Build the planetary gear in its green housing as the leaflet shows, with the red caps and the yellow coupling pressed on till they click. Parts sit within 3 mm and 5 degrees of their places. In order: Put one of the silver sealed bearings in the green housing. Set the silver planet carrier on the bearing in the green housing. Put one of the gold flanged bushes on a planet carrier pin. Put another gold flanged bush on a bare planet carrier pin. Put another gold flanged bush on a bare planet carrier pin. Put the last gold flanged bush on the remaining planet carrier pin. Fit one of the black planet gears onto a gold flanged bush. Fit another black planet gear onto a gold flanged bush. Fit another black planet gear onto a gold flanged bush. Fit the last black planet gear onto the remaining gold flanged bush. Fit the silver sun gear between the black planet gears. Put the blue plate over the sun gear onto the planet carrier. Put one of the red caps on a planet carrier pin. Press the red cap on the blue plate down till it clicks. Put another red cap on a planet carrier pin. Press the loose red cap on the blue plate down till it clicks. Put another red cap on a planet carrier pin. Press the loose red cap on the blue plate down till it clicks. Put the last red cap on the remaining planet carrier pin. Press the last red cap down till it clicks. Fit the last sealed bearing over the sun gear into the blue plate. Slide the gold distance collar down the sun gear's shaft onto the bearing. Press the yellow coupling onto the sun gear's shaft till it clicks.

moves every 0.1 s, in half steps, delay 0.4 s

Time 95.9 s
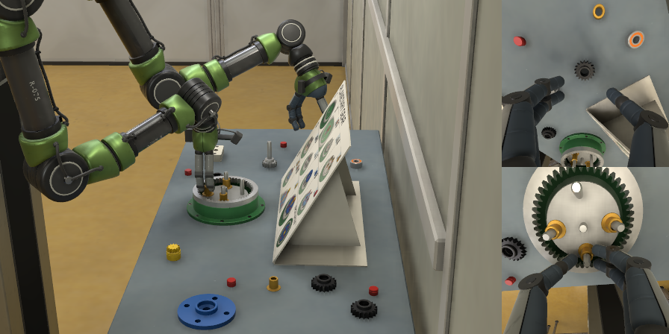C523 R470698686500600500492500400023t500479645i512519647m488520647e401660617 L533687745500600500572500430059t500539646i512463647m488463646e442654730

R497466499
R499454498
R501448491
R501450480498502501500m500501500
R503460467498504501500
R505472456500506500500
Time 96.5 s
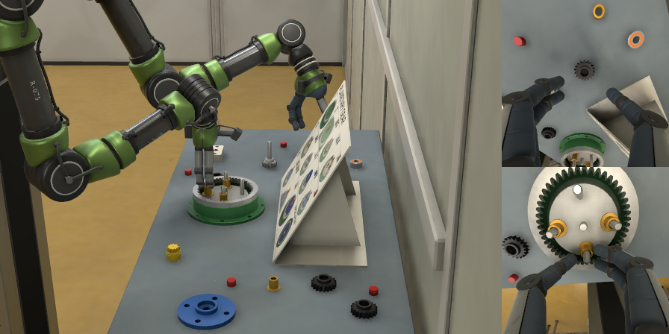C523 R470695686500600500492500400023t500479645i512520647m488519646e401660618 L533687745500600500572500430059t500539646i512463647m488463646e442654730

R507484449500508500500
R507492442500510500500t500499500i500501500
R508496435500510500500
R511498426500512500500m500501500
R512498410500514500500
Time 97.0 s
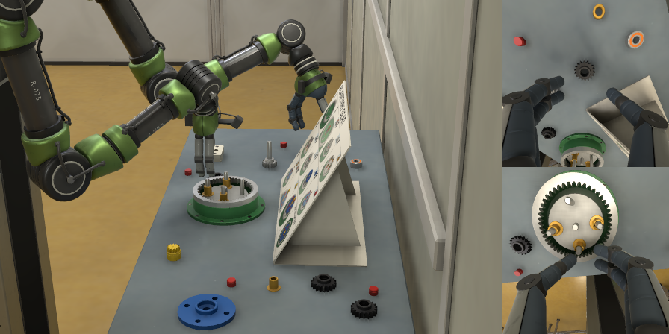C523 R471687681500600500490500400023t500479645i512520647m488520646e402660618 L533688745500600500572500430059t500539646i512463647m488463646e442654730

R514498399500516500500t500499500i500501500
R516498388498518501500
R519498382498518501500m500501500
R518498381497518499500
R519498382499520498500t500499500i500501500m500501500
